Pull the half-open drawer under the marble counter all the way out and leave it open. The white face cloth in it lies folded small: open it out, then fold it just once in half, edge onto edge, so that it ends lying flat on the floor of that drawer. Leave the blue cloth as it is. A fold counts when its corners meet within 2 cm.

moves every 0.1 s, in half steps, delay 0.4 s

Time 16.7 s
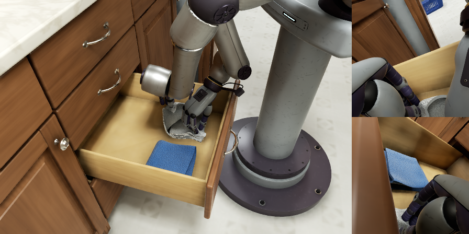C544 R512674415496600497418495444005t517538638i523560638m505558638r488555634 L487658432506599510507510401000t518459636i523443638m505444640r488447634

Rt503536486i499483492m500491494
Rt504538483i498480490m500489494
R503494503500498500500i498480491 L495496503499496504500
R505470503500496500500 L486490507496490509500
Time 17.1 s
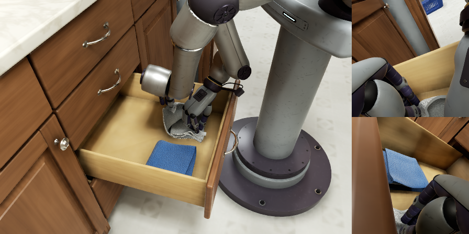C544 R511674415496600497418495444002t517539638i523557638m505556638r488553634 L487658432506599510507510401000t518459636i523443638m506444640r488447634

R505452503498494501500 L480486507490486514500
R504442501498494501500 L480484505488484515500
R504450501500494500500 L486488505489486512500
R502476501
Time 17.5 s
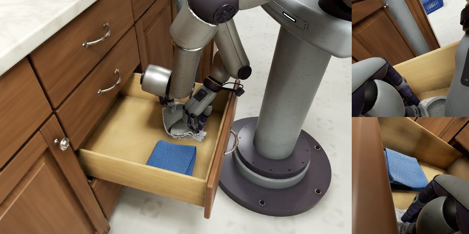C544 R512672416496600497418495443000t517542637i523558639m505557638r488553634 L486657433503600509511509401000t518459636i523443638m505444640r488447634

R500494500500500500500
L498500499498500501500
hold
hold
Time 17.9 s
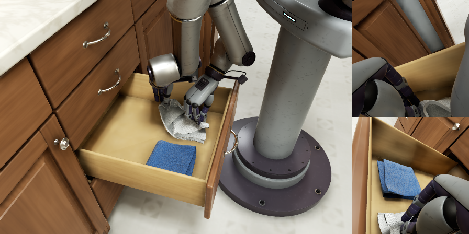C544 R513662416495600496421494439000t517542637i523558639m505557638r488553634 L483655434495600503518504402000t518459636i523443638m506444640r488447634

hold
hold
R502494501500498500500 L498494499500498500500
R508458502504488501500 L485464500501494502500
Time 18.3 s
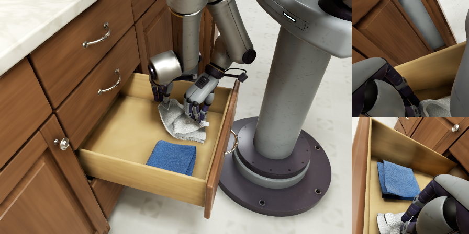C544 R513662416495600496420494440000t517542637i523558639m505557638r488553634 L483655434495600502518503402000t518459636i523443638m505444640r488447634

R512420501507476504500 L471432499503490505500
R511402497507472504500 L468418496503490503500
R510400492505474503500 L471416491501492502500
R505400487501474502500 L473416483501494502500
R503402482499474502500 L477416476504498501500
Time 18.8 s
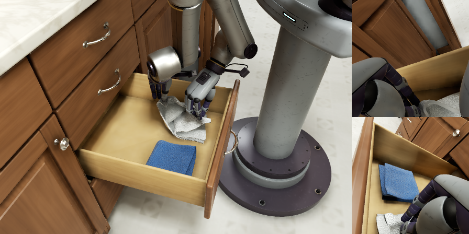C544 R514653416494600498426494433000t517542637i523558639m506556638r488553634 L480647433492600503522505403000t518459636i523443638m505444640r488447634

R498406477498476501500 L482420466504500499500
R494408467494478500500 L483422461504502499500
R490418458492480500500 L486430451504502499500
R484426448489478501500 L482436442506502500500
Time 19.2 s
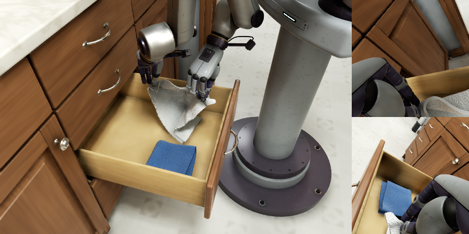C544 R515632414492600499441494420000t518542637i523558639m505556638r488553634 L474629430491599505527507404000t518459636i523443638m505444640r488447634

R481438439489478501500m500489494 L478444432508502502500
R476448432489478503500i498478490 L476454426506500502500
R473462423491476504500 L473466421504494499500
R469476420492476506500 L470478418503490497500
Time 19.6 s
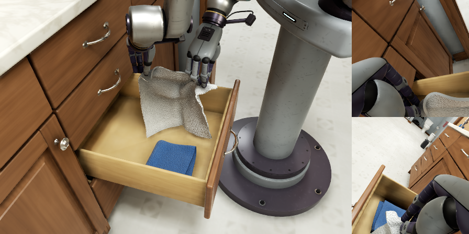C544 R513614405491599492455489411000t518542637i523558639m505556638r488553634 L470613420490599507526510404000t518459636i523443638m506444640r488447634

R468486417494476507500 L464488414501484496500
R468494417496476509500 L461494418497480495500
R469500420497476510500 L462500422494478492500
R470502424499478510500 L463504426492476490500
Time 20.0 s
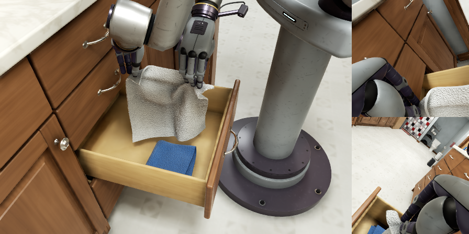C544 R507605386490598483474481405000t518542637i523558639m505556638r488553634 L463605400490599509531512406000t518459636i523443638m505444640r488447634

R483502454500488506500 L478504457495484495500
L491502485
R500500500
R500500500498500501500
